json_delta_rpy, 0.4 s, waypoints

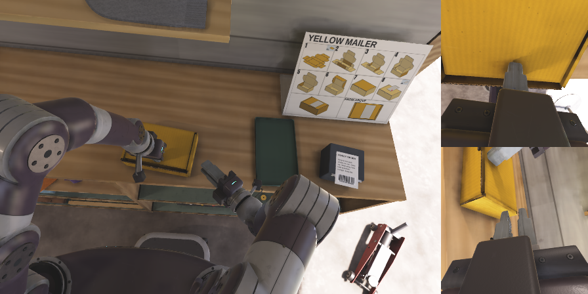R 382 -142 119, 68 69 -25, 33 1 94, 15. L 418 15 77, 9 -15 -98, -12 -98 14, 0. Base. Camera 160 -134 844, 37 -6 -93, 5 -100 8

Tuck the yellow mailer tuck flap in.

{"right": {"position": {"x": -5.2, "y": -20.9, "z": 5.0}, "rotation": {"roll": 0.2, "pitch": 0.2, "yaw": 0.2}}, "left": {"position": {"x": 0.1, "y": 1.3, "z": 9.9}, "rotation": {"roll": 0.0, "pitch": 0.1, "yaw": 0.0}}, "base": {"forward": 0.2, "left": 0.4, "turn_left": 0.0}}
